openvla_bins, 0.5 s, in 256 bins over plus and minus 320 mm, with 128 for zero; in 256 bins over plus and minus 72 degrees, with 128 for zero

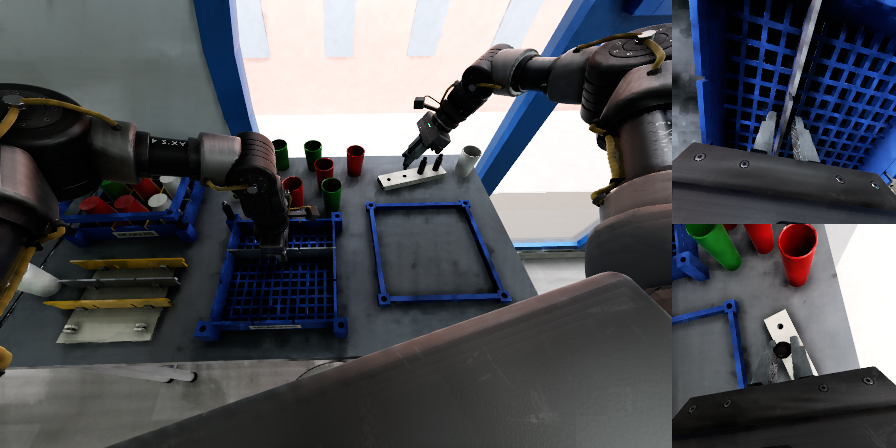R 213 -197 752, -50 52 69, -4 -81 58, 19. L -132 72 640, 1 58 81, 2 81 -58, 22. Base. Head -17 54. Camera 1448, 0 -58 -81

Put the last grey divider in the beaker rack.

94 152 104 128 125 124 1 111 122 113 128 128 128 61 128 128 128 128 128
